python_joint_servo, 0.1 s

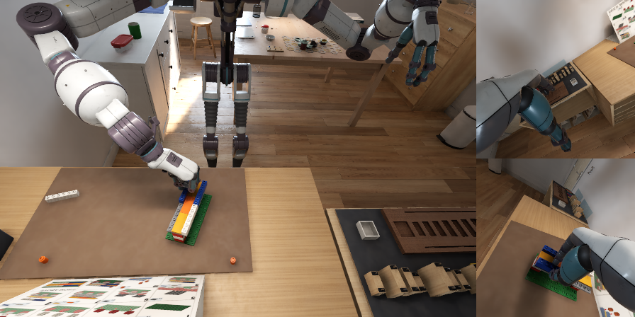R joints 90 50 -94 94 100 -43 -36, 697 -156 110, 0 0 -100, 33 94 0, 2, tips 21 43 153, 24 74 155, 9 55 82. L joints 9 60 45 127 71 -100 14, 454 544 412, 0 0 -100, -100 0 0, 119, tips 21 13 152, 30 -130 154, 6 -130 154. Torso joints 530. Base. Camera 1140 -51 748, -66 9 -74, 6 100 6
right.servo_j([1.569, 0.867, -1.636, 1.638, 1.751, -0.756, -0.631])
right.gripper.move(0.002)
right.move_thumb(0.021, 0.043, 0.153)
right.move_index(0.024, 0.074, 0.155)
right.move_middle(0.009, 0.055, 0.082)
left.servo_j([0.151, 1.040, 0.782, 2.217, 1.237, -1.751, 0.241])
left.gripper.move(0.119)
left.move_thumb(0.021, 0.013, 0.152)
left.move_index(0.030, -0.130, 0.154)
left.move_middle(0.006, -0.130, 0.154)
torso.move(0.530)
base.move(0.000, 0.000, 0.000)

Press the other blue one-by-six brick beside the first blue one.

right.servo_j([1.567, 0.867, -1.636, 1.636, 1.751, -0.754, -0.633])
right.gripper.move(0.000)
right.move_thumb(0.022, 0.048, 0.152)
right.move_index(0.025, 0.069, 0.154)
right.move_middle(0.009, 0.054, 0.082)
left.servo_j([0.151, 1.040, 0.781, 2.216, 1.238, -1.751, 0.241])
